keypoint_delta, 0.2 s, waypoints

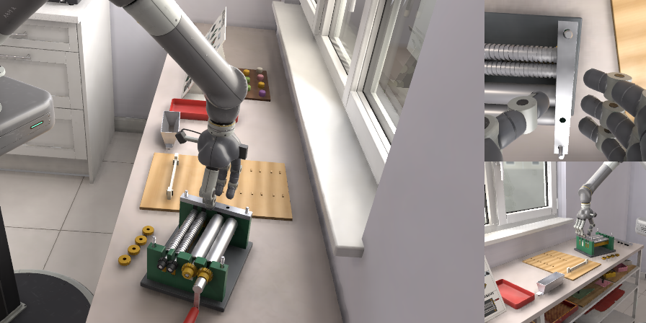R 8 707 941, 0 100 0, 29 0 96, 34, tips 0 -30 176, 30 27 178, 0 28 178, -30 28 178. Base. Camera 858, 6 54 84, 99 -10 0

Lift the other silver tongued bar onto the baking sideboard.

R500506499501500505498500496t500502500i500498500m500498500r500498500
